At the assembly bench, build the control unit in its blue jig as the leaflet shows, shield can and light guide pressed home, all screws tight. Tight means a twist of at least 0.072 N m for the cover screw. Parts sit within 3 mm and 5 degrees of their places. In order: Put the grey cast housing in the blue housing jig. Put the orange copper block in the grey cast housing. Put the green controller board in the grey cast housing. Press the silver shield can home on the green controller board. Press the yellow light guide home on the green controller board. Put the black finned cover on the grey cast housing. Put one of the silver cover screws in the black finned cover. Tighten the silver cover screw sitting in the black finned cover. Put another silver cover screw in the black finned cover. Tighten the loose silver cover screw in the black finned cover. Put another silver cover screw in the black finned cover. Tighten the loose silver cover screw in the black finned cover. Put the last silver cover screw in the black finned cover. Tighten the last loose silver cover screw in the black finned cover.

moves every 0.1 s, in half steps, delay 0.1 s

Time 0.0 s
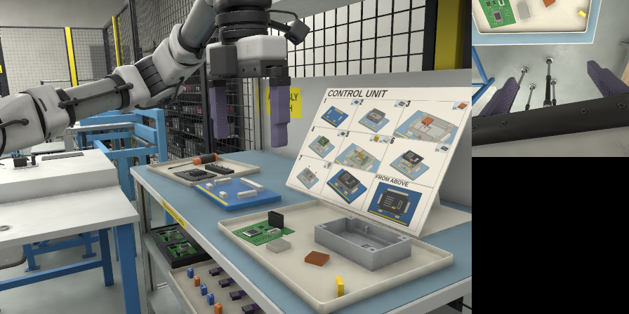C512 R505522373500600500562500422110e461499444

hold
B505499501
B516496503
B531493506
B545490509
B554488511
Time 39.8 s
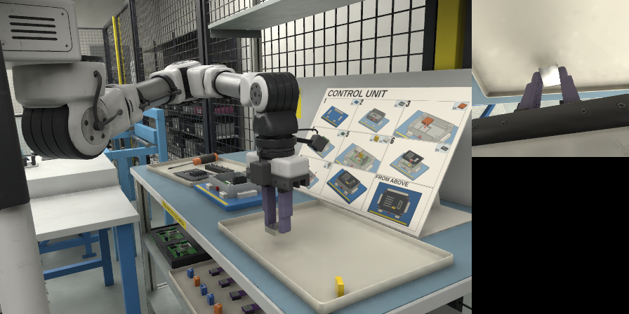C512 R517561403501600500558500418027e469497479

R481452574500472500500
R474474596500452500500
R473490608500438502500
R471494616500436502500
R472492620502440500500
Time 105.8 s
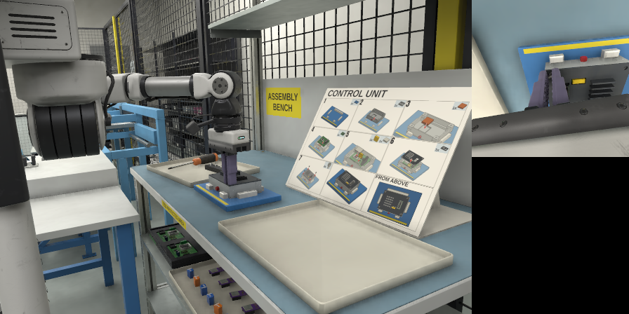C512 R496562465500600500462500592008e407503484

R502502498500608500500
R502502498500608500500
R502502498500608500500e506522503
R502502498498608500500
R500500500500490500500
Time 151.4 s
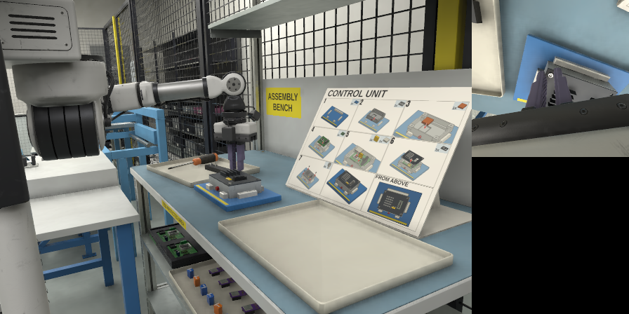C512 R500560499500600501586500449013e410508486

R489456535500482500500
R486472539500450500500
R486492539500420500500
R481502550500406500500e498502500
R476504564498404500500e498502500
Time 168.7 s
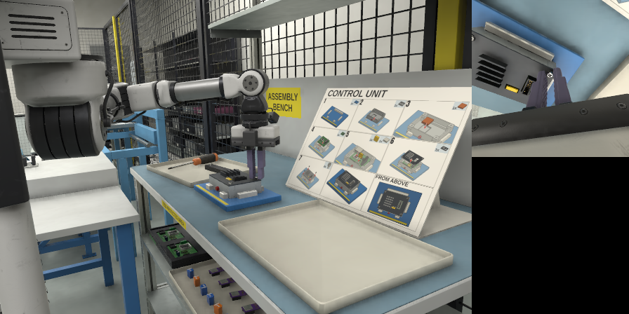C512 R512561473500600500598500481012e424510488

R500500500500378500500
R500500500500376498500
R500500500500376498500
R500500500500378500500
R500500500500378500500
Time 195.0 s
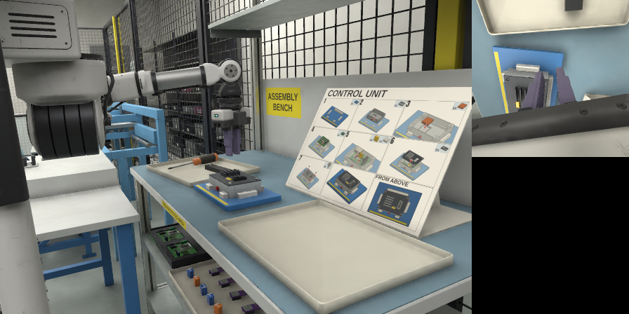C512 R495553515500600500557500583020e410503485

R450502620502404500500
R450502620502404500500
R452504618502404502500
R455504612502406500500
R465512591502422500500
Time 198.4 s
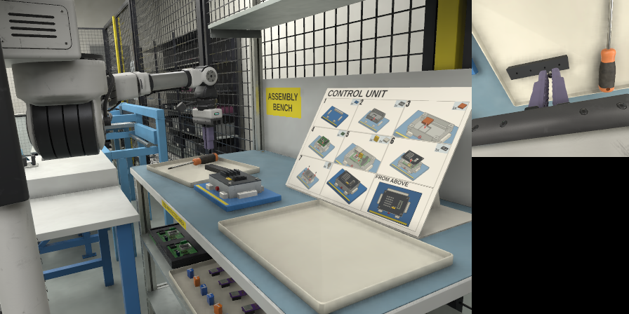C512 R478553547499600501432499573008e412502485

R506488434498406500500
R508490422498398500500
R509488408500396500500
R508488402500396500500
R508490398498396500500
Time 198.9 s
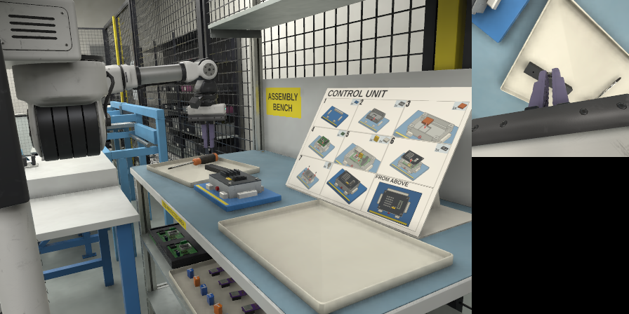C512 R480550525499600501400499491008e401497481

R510490400498396498500
R512486403498396500500
R512484403498396500500
R509486404498396500500
R506496422500408500500
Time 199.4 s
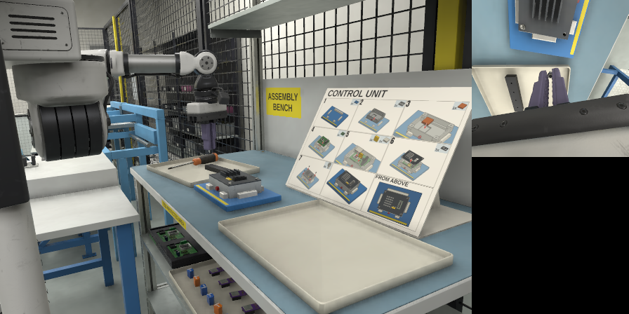C512 R482546499500600500449500414008e395485475

R503508446500426500500
R505532466498456500500e500500500
R504548478
R503548490
R502534498
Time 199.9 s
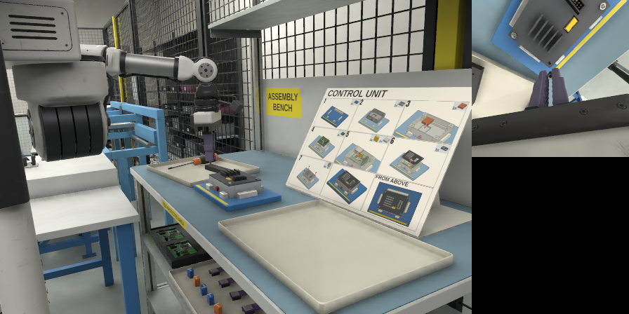C512 R483555491500600500482500402008e395484474

R502520500
R502510502
R502504502
R502502500
hold
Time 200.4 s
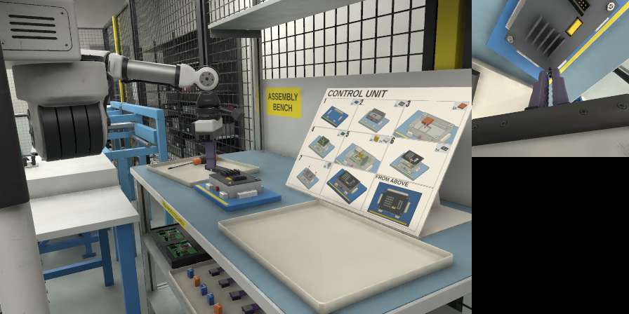C512 R483558491500600500482500402008e395486475

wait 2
R500502500
R500504500
R502508500
R500510502
R500512502
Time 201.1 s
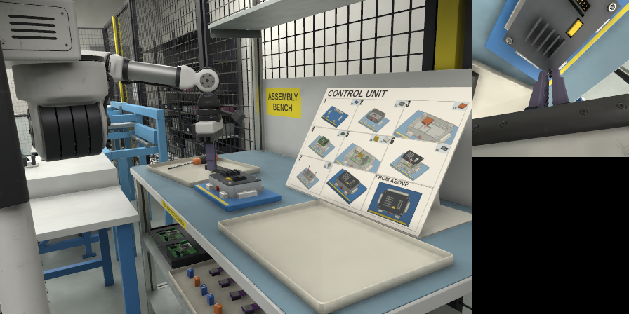C512 R483559491500600500482500402008e396486475

R500512502
R500512502
R500512502
R500500500
hold
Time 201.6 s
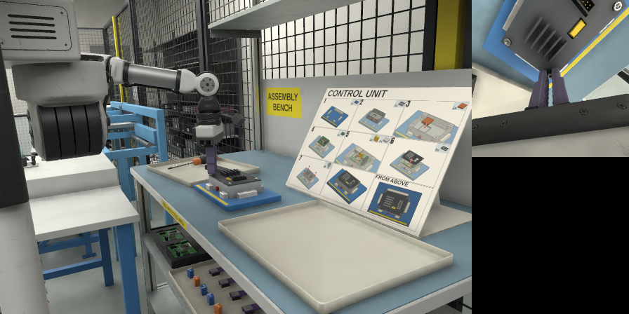C512 R483561491500600500482500402008e396487476

hold
hold
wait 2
R500500502500508500500
R500500500500548500500
R500500500500594500500
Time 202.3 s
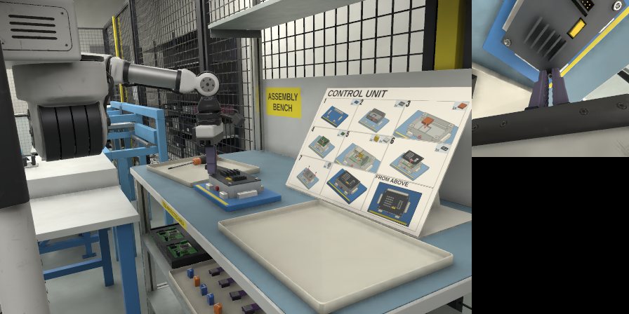C512 R483561491500600500476499403008e396488476

R500500500500618498500
R500500500500622498500
R500502498500622500500
R500502498500622500500
R500502498500622500500e495530506
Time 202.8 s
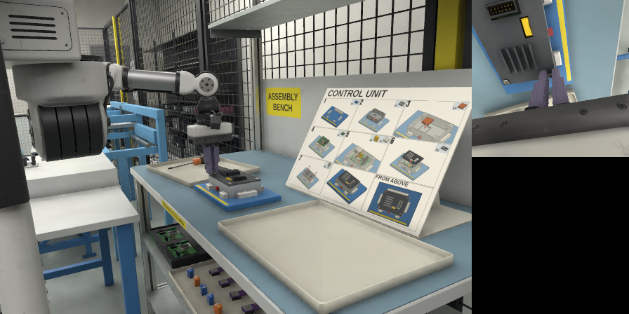C512 R483561491500600500403500474008e394495478

R500500498500622500500
R502500500500622500500
R502500500500622500500
R502502500500622500500
R500502500500622500500e500526504
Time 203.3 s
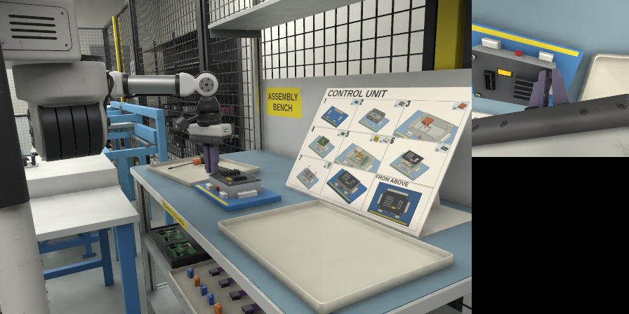C512 R483561491500600500435499576008e394501479

R500500500500624500500
R500500500500624500500
R500500500500622500500
R500500500500622500500
R500500500500622502500
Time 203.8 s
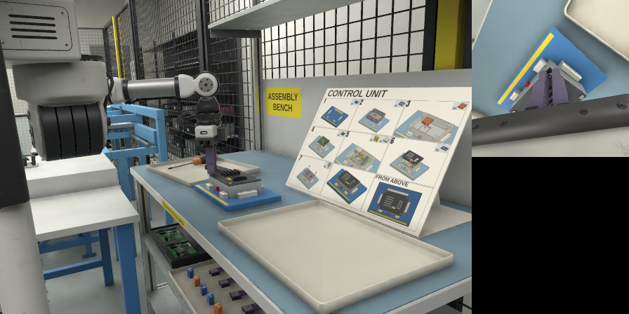C512 R483561491500600501540499591008e393506479

R500500498500622502500
R500500498500622500500e502520502
R500500498500622500500
R500500500500622500500
R502498500500624500500
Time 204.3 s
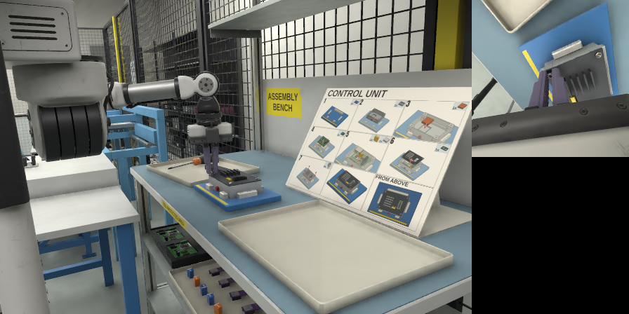C512 R483561491500600501600500504008e394510480

R502498498500624500500
R500500498500622500500
R500500498500622500500
R500498498500616500514
R500498500500580500505
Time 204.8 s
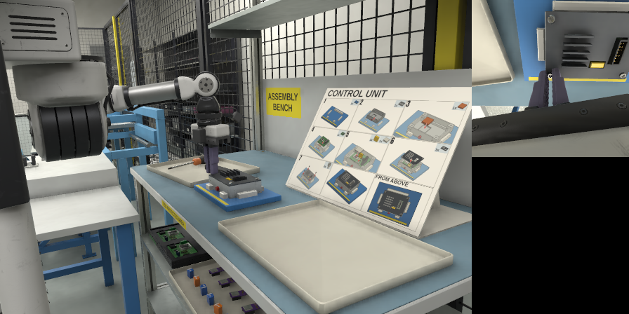C512 R483561491501600500546500411008e394513480

R500500500500530500500
R500500500500464500500e500500500
R500498498500408500500
R500498500500382500500
R500498502500378500500e502492500
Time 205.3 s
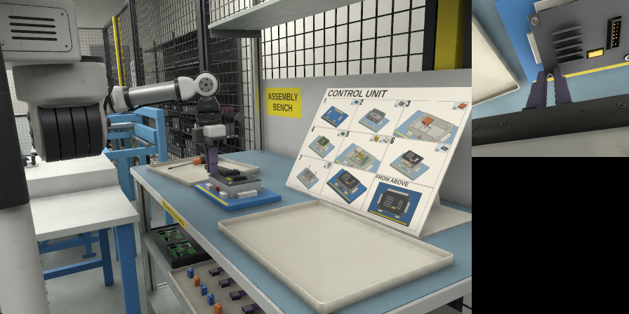C512 R483561490500600500562500421013e394512480

R500500502500378500500
R500502502500376500500
R500500500500376500500
R500498500500378500500
R500500500500378500500
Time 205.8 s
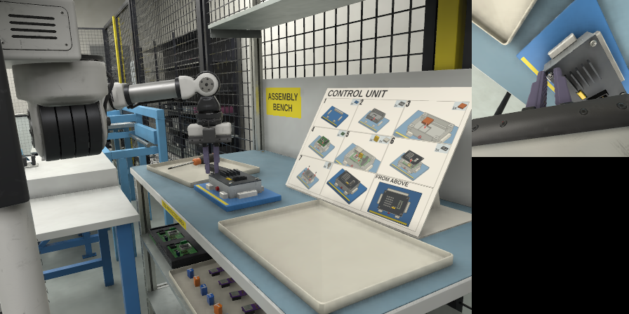C512 R483561491500600501598500522013e394508480

R500500500500378498500
R500500500500378498500
R500500498500378500500e498488498
R500500500500378500500
R500500500500378500500
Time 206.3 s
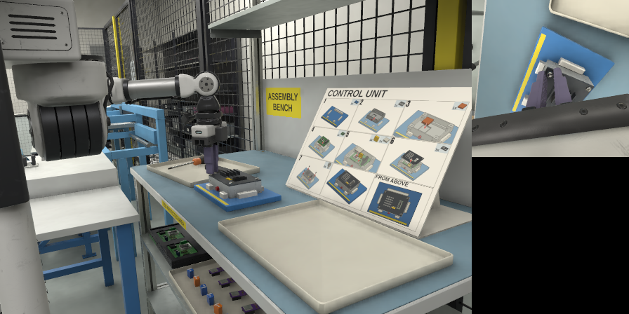C512 R483561490500600501523500597013e394505479

R500498500500376500500
R500500500500376498500e500488498
R500500500500378498500
R500502500500378500500
R500500500500378500500
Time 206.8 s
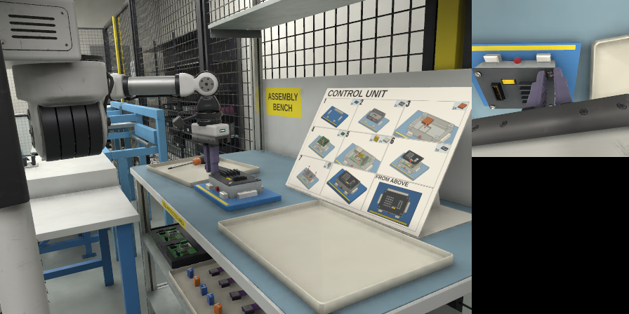C512 R483561491500600500422500562013e394500478

R500500500500378500500
R498498500500378500500
R498498500500378500500
R500500498500378500500
R500500500500378500500e505476494
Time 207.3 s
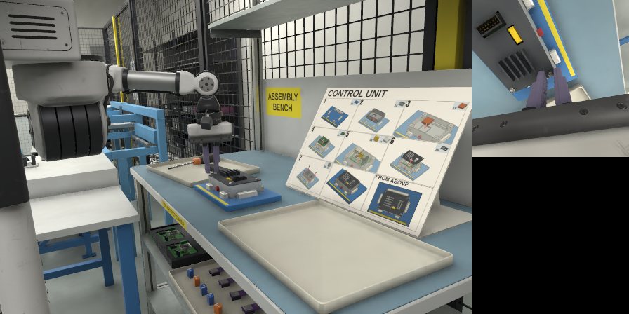C512 R483561491500600500410500457013e394492477

R500500500500378500500
R500500500500384500487
R500500500500420500500
R500500500500460500500
hold
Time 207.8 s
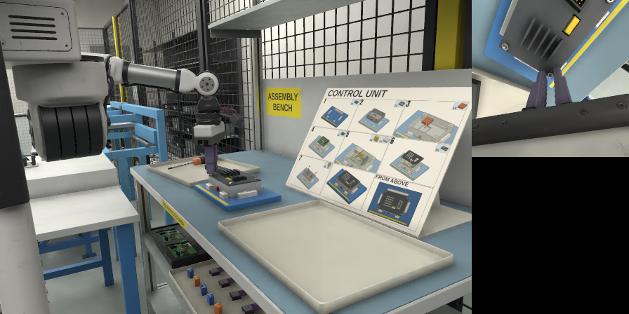C512 R483561491500600500480500402008e396486475

R500500500500498500500
hold
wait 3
R500500500500550500500
R500502500500600500500e491530507
R500502500500620500500
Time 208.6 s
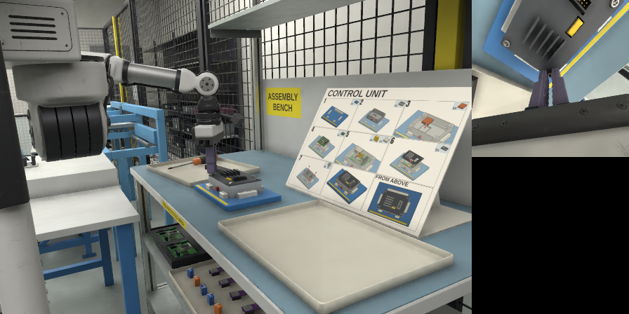C512 R483561491500600500459500409008e395489476

R500502500500622500500
R500502500500622500500
R500502500500622500500
R500502500500622500500e497530506
R502502502500622500500
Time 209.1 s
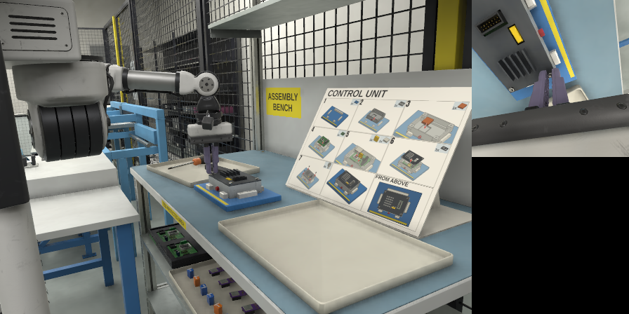C512 R483561491500600500400500497008e394496478

R502502502500622500500
R500500500500624500500
R500502500500624500500
R500502500500622500500
R500502500500622500500e500526504
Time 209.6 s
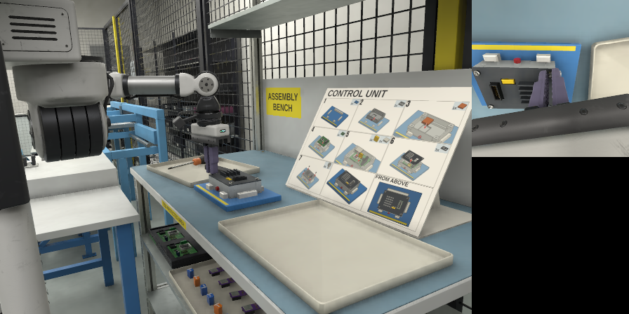C512 R483561491500600501454499589008e394502479

R500502500500622500500
R500502500498622500500
R500502500500622502500
R502502500500622502500
R502502500500622500500
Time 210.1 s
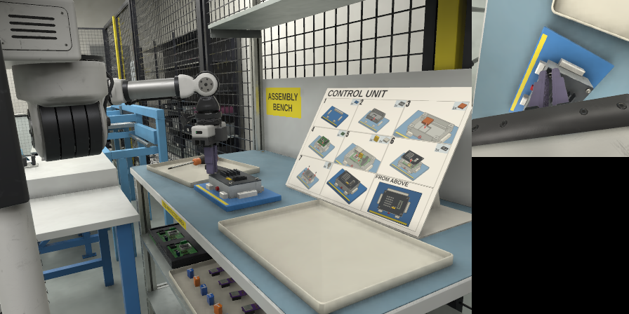C512 R483561491500600501560499580008e394507479

R502502498498624500500
R502502498500624500500
R500500498500622500500e504520502
R500500498500622500500
R502500498500622500500
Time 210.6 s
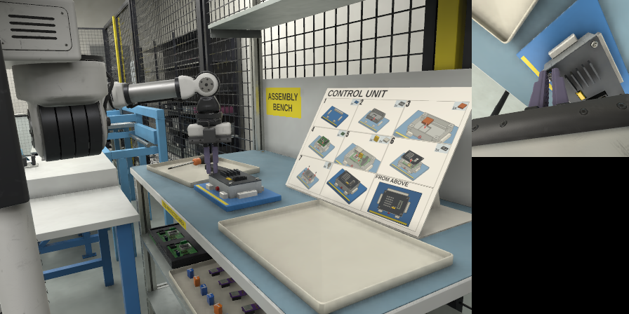C512 R483561491500600501598500481008e394511480

R502502498500622500500
R502502498500622500500
R500502500500616500514
R500502500500580500505
hold
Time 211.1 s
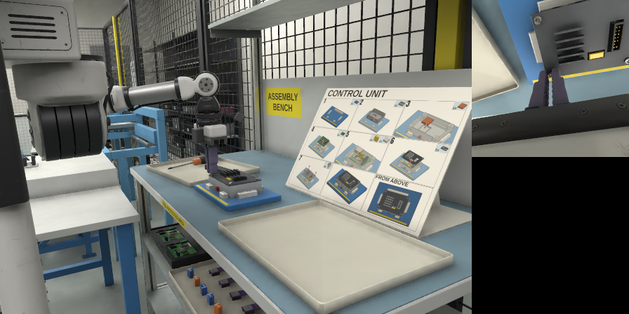C512 R483561491501600500530500405008e394513480

R500502500500464500500
R500500500500408500500e500496500
R500498500500382500500
R500500500498378500500
R500500500498376500500
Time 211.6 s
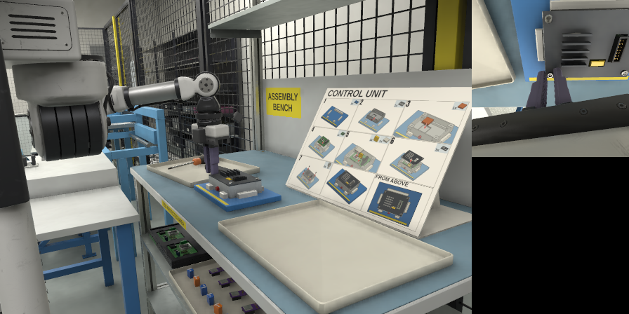C512 R483561491500600501578500437013e394512480

R500500500500376500500
R500500500500378500500
R500500500500378500500e500494500
R500500502500378500500
R500500500500378500500
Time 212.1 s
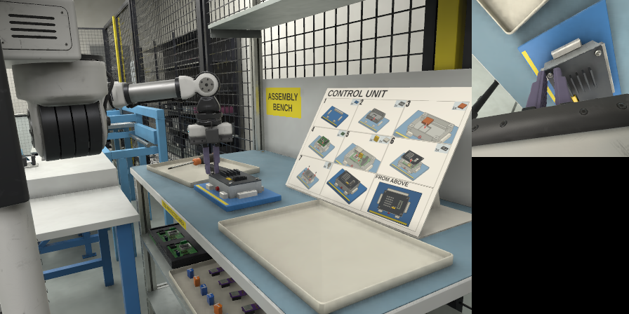C512 R483561490500600500590500543013e394509480

R500502500500376500500
R500502498500376500500
R500502500500378500500
R500500500502378500500
R500500500502378500500
